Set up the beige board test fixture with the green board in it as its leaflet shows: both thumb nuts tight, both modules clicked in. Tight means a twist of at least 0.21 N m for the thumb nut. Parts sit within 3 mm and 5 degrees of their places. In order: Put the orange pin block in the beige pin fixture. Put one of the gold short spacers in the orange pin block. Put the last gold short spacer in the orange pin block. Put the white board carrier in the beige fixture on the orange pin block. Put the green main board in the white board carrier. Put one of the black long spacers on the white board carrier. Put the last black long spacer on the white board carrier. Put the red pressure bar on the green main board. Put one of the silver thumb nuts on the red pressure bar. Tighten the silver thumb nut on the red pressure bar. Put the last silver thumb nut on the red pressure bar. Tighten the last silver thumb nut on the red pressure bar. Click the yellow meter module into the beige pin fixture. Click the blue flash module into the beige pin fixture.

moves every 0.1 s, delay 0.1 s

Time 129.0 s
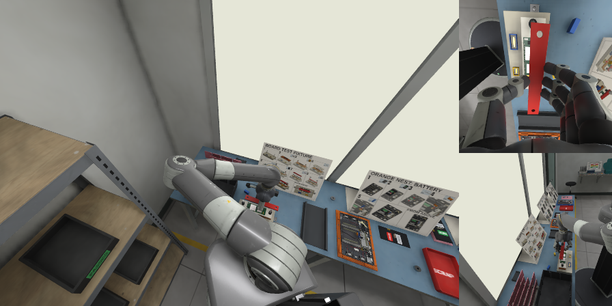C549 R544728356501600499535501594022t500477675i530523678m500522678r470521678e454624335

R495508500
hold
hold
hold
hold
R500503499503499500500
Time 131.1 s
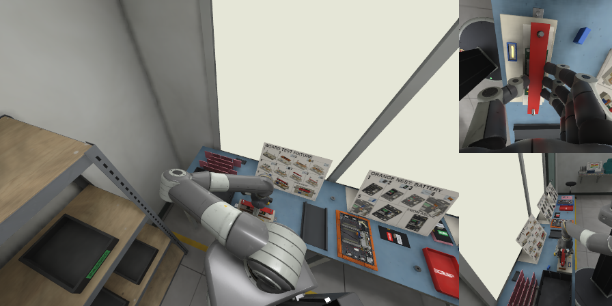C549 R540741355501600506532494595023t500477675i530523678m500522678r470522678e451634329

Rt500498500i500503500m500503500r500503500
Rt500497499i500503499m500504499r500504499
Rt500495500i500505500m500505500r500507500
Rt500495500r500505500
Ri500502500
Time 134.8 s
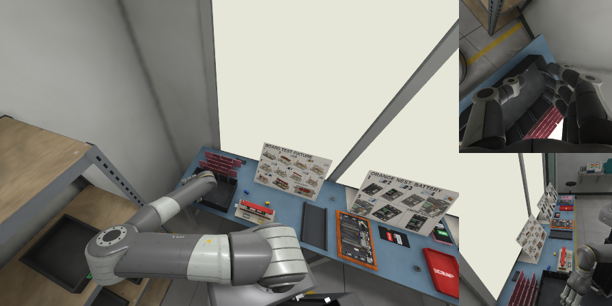C549 R445721371458585532456450574038t500468676i530529678m500529678r470529678e432615272

B477501470
R502498499 B468501459
R502499501 B460502450
B453502441
B447503435
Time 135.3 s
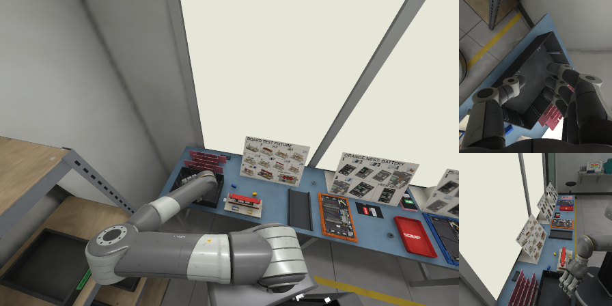C549 R445721371458585532456450574038t500468676i530529678m500529678r470529678e431615272

B443504429
R501500500 B441504426
B441504428
B441504428
B443504430
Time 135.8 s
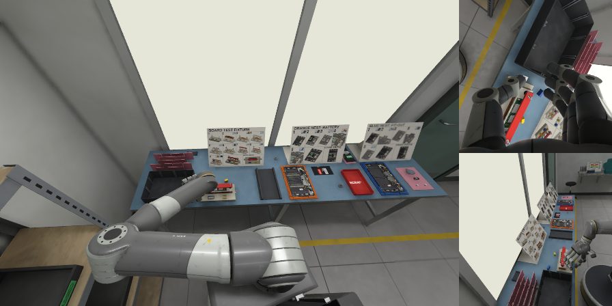C549 R445721371458585532456450574038t500468676i530529678m500529678r470529678e430615273

B448503435
R499500500 B453503442
B460502450
B468502460
B476501470
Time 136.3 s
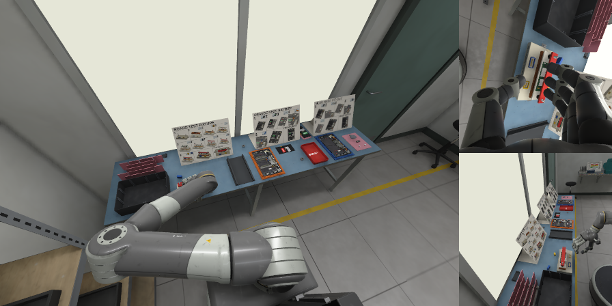C549 R445721371458585532456450574038t500468676i530529678m500529678r470529678e431615273

R499501501 B485501483
R498501499 B496501493
B507501491
B518500478
R501500503 B529500461
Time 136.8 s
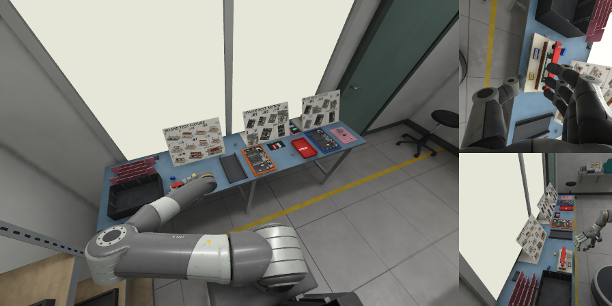C549 R444721371458585533456449574038t500468676i530529678m500529678r470529678e432615271

R502501504 B539499448
R501501503 B547498438
B553497431
B556496427
B558496426
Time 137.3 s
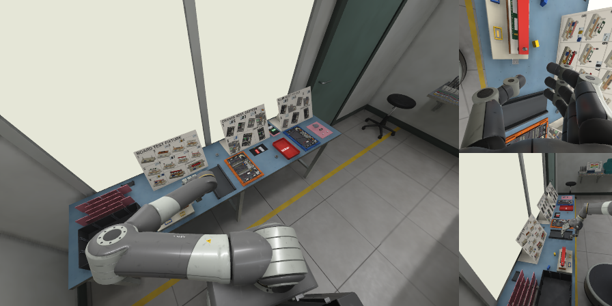C549 R445721371458585533456450574038t500468676i530529678m500529678r470529678e432615267

B556496429
B553496433
B548497441
B540498452
B530498463
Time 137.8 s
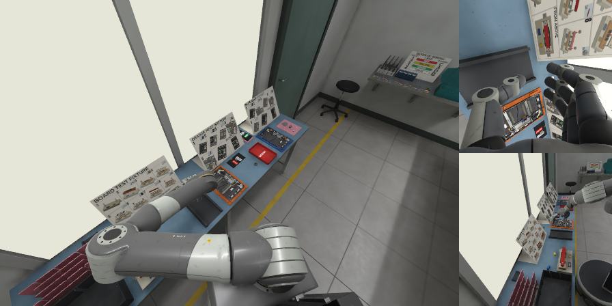C549 R445721371458585532456450574038t500468676i530529678m500529678r470529678e432615268

B518499477
B507499492
R499499496
R499499497
hold
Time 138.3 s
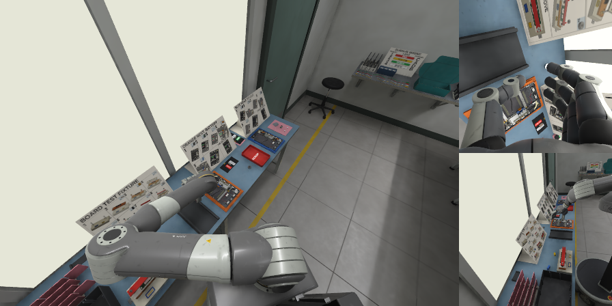C549 R444721371458585532456450574038t500468676i530529678m500529678r470529678e431615273

hold
R500500500t500497501i500505502m500504501r500505501
Rt500483506i500523505m500518505r500520503
Rt500461506i500557500m500539505r500557500
Rt500448500i500572488m500551499r500573489
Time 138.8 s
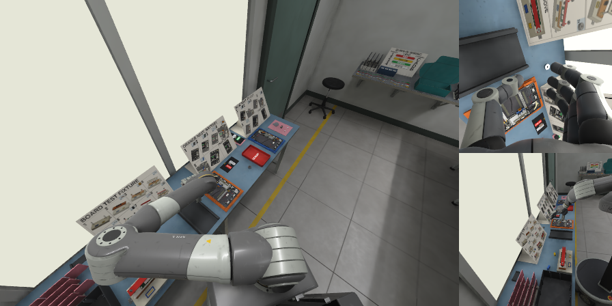C549 R444721371458585532456450574058t500459679i530545682m500541682r470543681e432615272

Rt500458496i500562480m500542495r500564480
Ri500539479r500540479
Rt500485495i500520485r500520485
R501500500i500509492m500503499r500510492
Rt500496498i500509492
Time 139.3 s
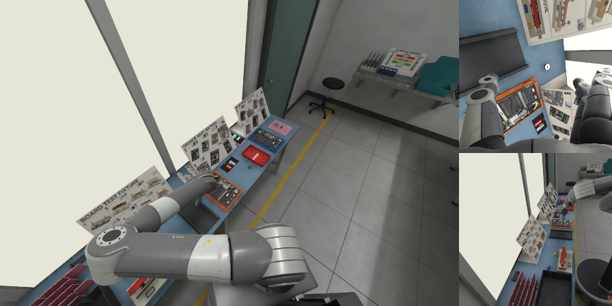C549 R444721371458585533456450574153t500410677i530618663m500589679r470621660e432615272

R498502504500499499500t500507499i500506495m500492499
R494507510500498497500t500506502m500495502r500499500
R489513517499496494500t500511504i500498501m500482505r500497503
R485519524498494492500t500504499i500500499m500496499r500501499
R482523530497493490500t500508498m500494497r500501499
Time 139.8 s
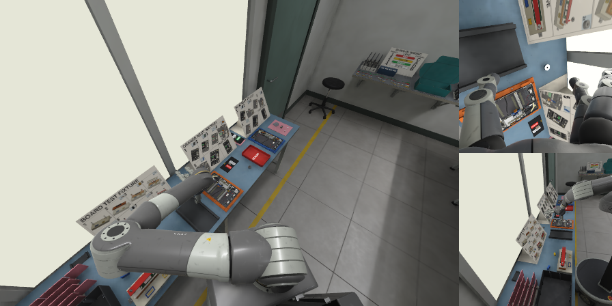C549 R441725376462588530449454573138t500416678i530622659m500578682r470624658e431617275

R479525533497492489500t500505497i500503498m500498496
R478525534496492489500t500507499m500492499e505522530
R478523534494493489500t500508499m500489500e508523535
R480520532493494488500t500509500m500488500e511520539
R482515528493495488500t500508500m500488500e513519538
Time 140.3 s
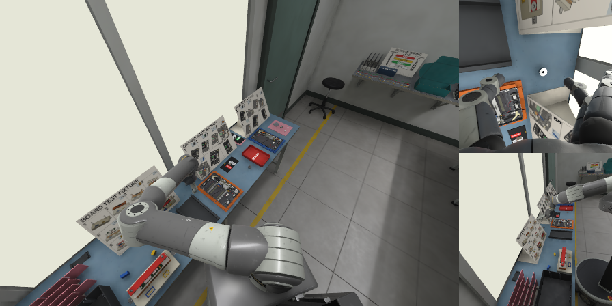C549 R430740395479596516431474567116t500427676i530625657m500567678r470621661e434628293

R486513524493495489500t500507500m500488500e515520538
R488515520493495490500t500507500m500488500e518522537
R492517514494497492500t500508500m500488499
R495517507497498495500t500509500m500488493
R497513502499499499500t500509500m500488488
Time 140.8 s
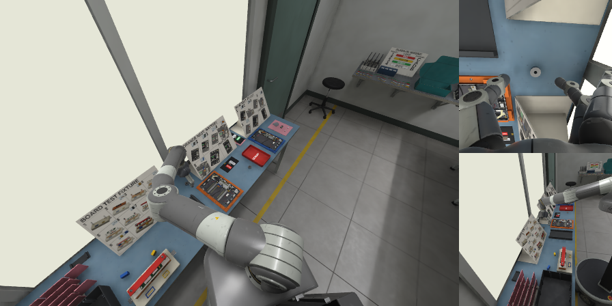C549 R424748405499600501423498564088t500437676i530625657m500548677r470621661e443639314

Rt500509499m500488484
Rt500509500m500490489
R500500500t500510496m500497494
R500500500t500512490m500498499
Rt500512486m500499500
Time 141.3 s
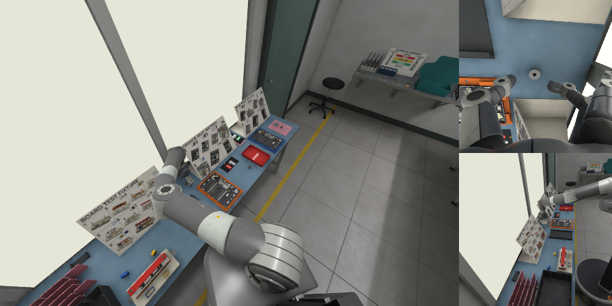C549 R423751405499600501423498563058t500452674i530625657m500532660r470621661e445642317

Rt500512486
R499500499t500510495i500499501m500493498r500503497
Rt500496503i500500499m500499500r500504496
R500500500t500498500m500501500
R500501500t500500496i500501499
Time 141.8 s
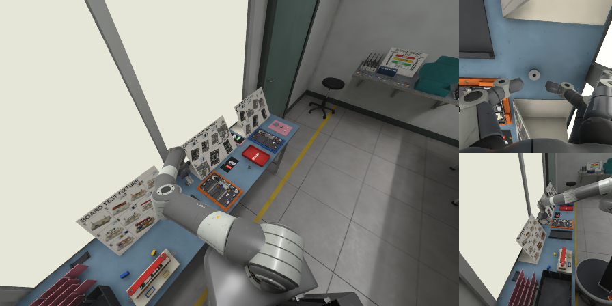C549 R423751405498600501423498563042t500464663i530623659m500529660r470620661e445642317

R500507500t500504495
R500513500t500503499i500503497m500494498r500504496
R501515500t500508498i500499501m500484493r500501499
R500514500t500503499i500503497m500498499r500505496
R500513500t500499500i500505496m500507503r500503497
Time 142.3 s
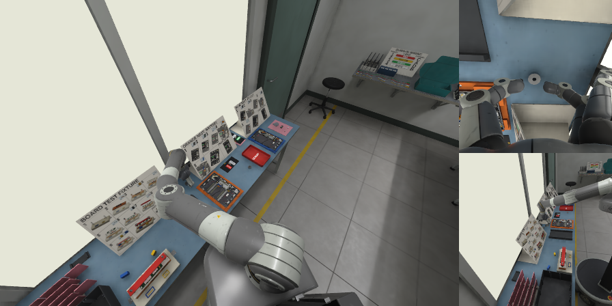C549 R423757405499600501423498563029t500469658i530620661m500521656r470619662e447644318

R500513500r500505496
R501512500r500505496
R500510500t500499500r500505496
Rm500501500r500503497
R500501500
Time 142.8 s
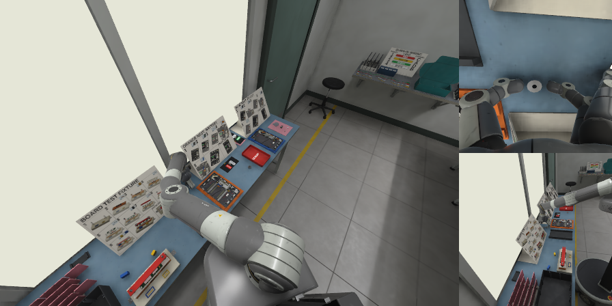C549 R423763405499600501423498563041t500467658i530625657m500531660r470624658e449648320

R500500500r500502498
Rr500504496
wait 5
R501500501500499499500
hold
R500500500500500500500
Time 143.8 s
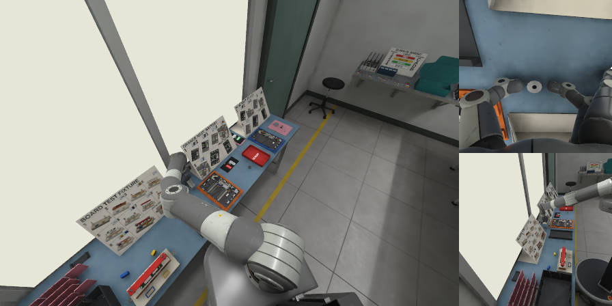C549 R423763405499600501422499563042t500466658i530625657m500531660r470622659e450649321

hold
Rt500502500m500499500r500503497
R501500500t500510500m500490500
R502501501t500513500m500488500
Rt500511500m500489500r500503497
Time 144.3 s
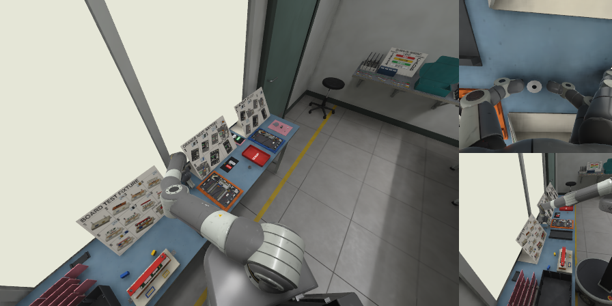C549 R423763405499600501422499563037t500469658i530625657m500529660r470622660e450649321

R501500501t500503498i500497502m500494497r500502498
Rt500507494i500494505m500485490r500499501
Rt500513490i500493506m500475482r500496503
Rt500515491i500492506m500475484r500493505
Rt500517492i500492506m500473486r500492506
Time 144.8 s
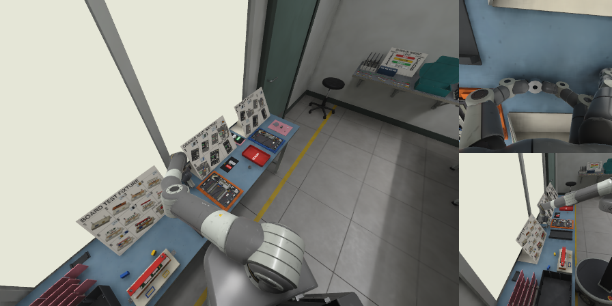C549 R424763406499600501422499563020t500477656i530620661m500520658r470619662e450649321

Ri500492506r500492506
Ri500492505r500492505
Ri500492505m500473484r500492505
Rt500516492i500492505m500474484r500492505
Rt500514493i500492505m500475486r500492505
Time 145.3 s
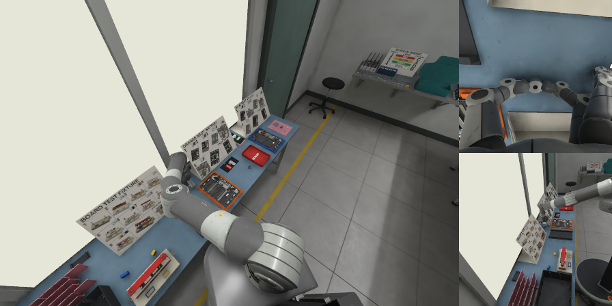C549 R423763406498600502422498563019t500477656i530611667m500520659r470612667e450649321

R502495498500501499500i500492505m500476486r500492505
R503484495500503499500i500492505r500492505
R505474489500507500500i500492505m500477487r500492505
R507468480501512501500t500513493i500492504r500494503
R511468470501516501500e476474459
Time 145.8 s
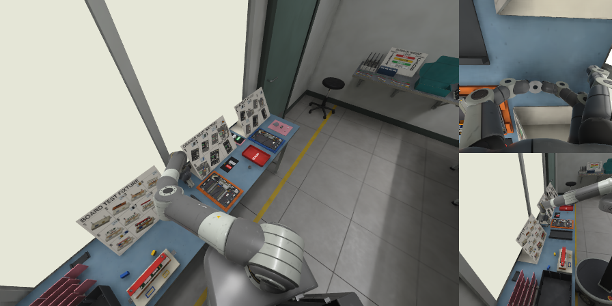C549 R425757404498600503426496567019t500477656i530603673m500520659r470603673e445643315

R513471462501519502500e477477452
R514477457502519503500i500497501r500497501e481477450
R514481453501516503500e485478450
R512483452500510504500t500513494r500497501e490478454
R510486450500504504500e493479455
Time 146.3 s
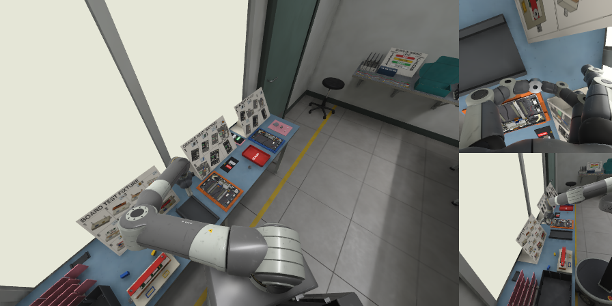C549 R431741383493599508452489587019t500477656i530595676m500520659r470597676e433628289

R506486451500497503500e497478458
R504489449500490502500e498480458
R500488450501485502500e501481458
R499491449502481500500e504485455
R495491450503479497500e508487452
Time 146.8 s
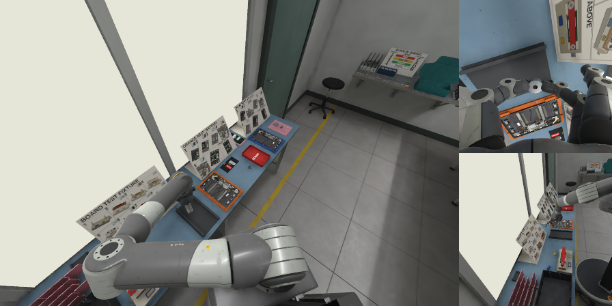C549 R435735355485598509444484581019t500477657i530595676m500520659r470595676e432618264

R492494450503477495500e511489451
R489495450503476494500e514491450
R487496451503475493500e517490453
R486497451501476492500e515474468
R484497451500478492500e512457487
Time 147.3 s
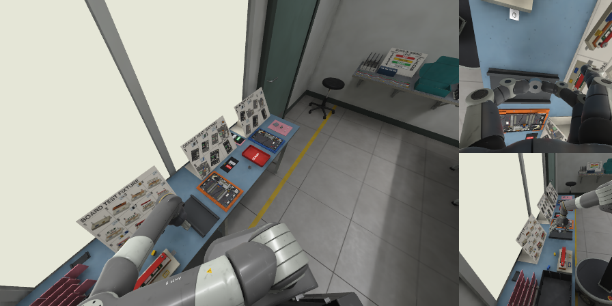C549 R430731327490599510413486547019t500477657i530595676m500520659r470595676e439611235

R482497452499479494500e511452498
R482499452497480495500e509456506
R482500455496483496500e506463512
R483502460495486498500e503472515
R487506469496489499500e500483516
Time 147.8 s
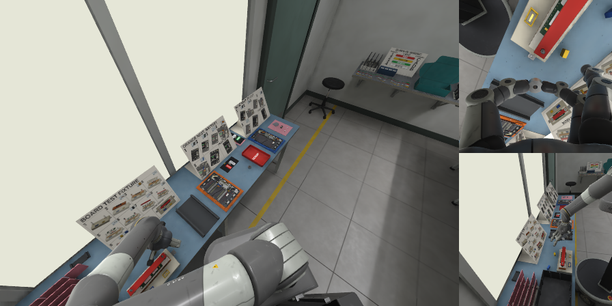C549 R421731300497600505401497510019t500477657i530595676m500520659r470595676e445589234

R492510481497494499500e497491516
R496509490498498500500e496497515
hold
R500500500499500500500
R501499501
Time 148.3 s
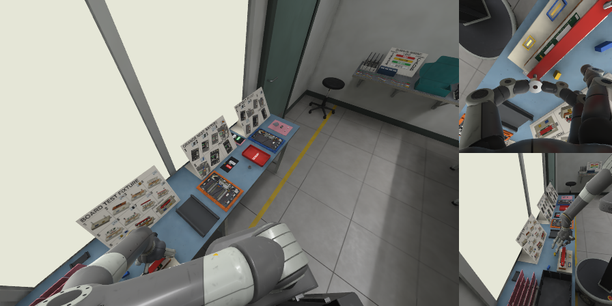C549 R417734290498600500400498499019t500477657i530595676m500520659r470595676e444583240

hold
hold
hold
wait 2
R500500499
hold
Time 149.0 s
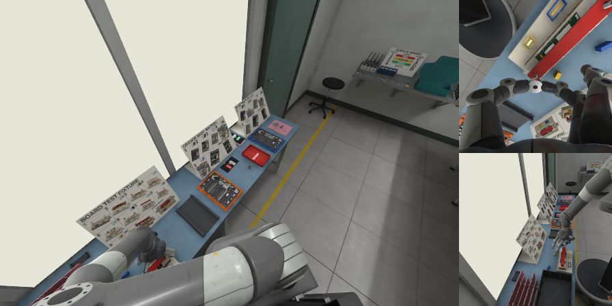C549 R417734290498600500400498499019t500477657i530595676m500520659r470595676e444583241

hold
R500500500
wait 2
R500503500
R500506500
R500507500
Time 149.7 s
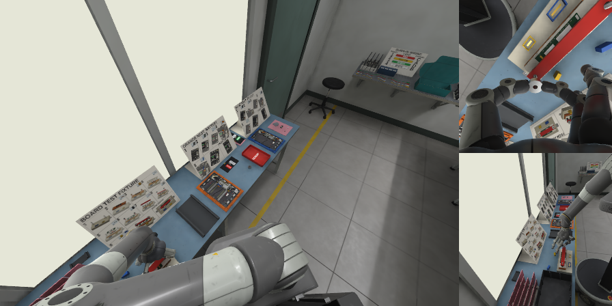C549 R417735290498600500400498499019t500477657i530595676m500520659r470595676e444584241

R499506500
hold
hold
R501500500
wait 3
R500501500
R500502500
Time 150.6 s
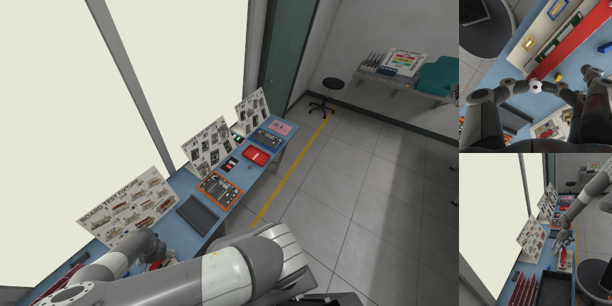C549 R416737290498600500400498499019t500477657i530595676m500520659r470595676e443586242

R501503500
R501504500
R500504500
R500504501
R500504501
